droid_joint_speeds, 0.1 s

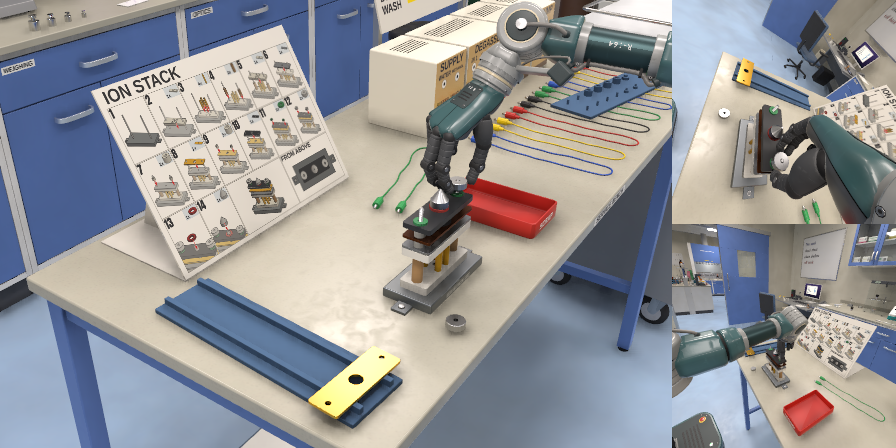R joints 124 92 -120 94 -62 72 125, 438 -426 146, -1 0 -100, 59 80 -1, 30, tips 15 24 124, 24 69 125, 6 69 125, -10 40 66, -22 39 59. Torso joints 679. Base. Camera 167 528 636, 38 -78 -50, -90 -44 0

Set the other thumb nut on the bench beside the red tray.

[-0.24, 0.38, 0.34, 0.74, -1.28, -0.53, 2.30, 0.69, 0.000, 0.000, 0.000, 0.000, 0.000, 0.000, 0.000, 0.000, 0.000, 0.000, 0.000, 0.000, 0.000, 0.000, 0.000, 0.000, 0.000, 0.000, 0.00]
